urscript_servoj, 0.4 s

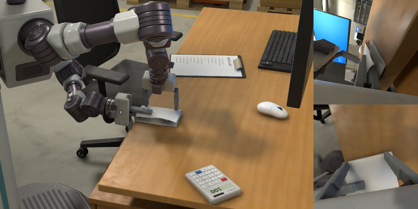R joints -59 134 40 124 -42 -3 -67, 462 -233 29, 19 20 -96, 72 -69 0, 100. L joints 34 -4 -107 95 61 -31 -71, 410 -269 21, 72 -69 -4, -3 3 -100, 2. Torso joints 570. Camera -318 -1574 913, 43 76 -50, 87 -49 0
servoj([-1.0301, 2.3325, 0.6896, 2.1662, -0.7301, -0.0606, -1.1738]) # right
rq_move(11) # right
servoj([0.6003, -0.0622, -1.8758, 1.6531, 1.0574, -0.5425, -1.2444]) # left
rq_move(251) # left
set_torso([0.570])

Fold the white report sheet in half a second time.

servoj([-1.0712, 2.3444, 0.6846, 2.1448, -0.7048, -0.0845, -1.1883]) # right
servoj([0.5928, -0.0614, -1.8758, 1.6329, 1.0453, -0.5364, -1.2309]) # left
rq_move(254) # left
